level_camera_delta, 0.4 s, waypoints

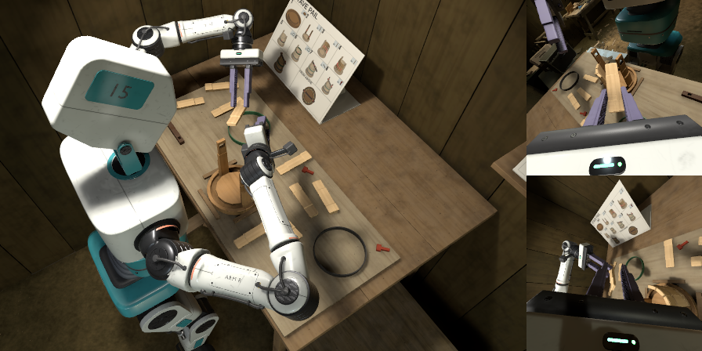R 3 984 823, 7 43 90, 25 87 -43, 30. L -71 1070 990, -4 61 -79, -94 24 23, 32. Base. Camera 1299, 0 83 56, 100 0 0

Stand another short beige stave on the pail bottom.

R500500500 L564463465482476501468 B500500500
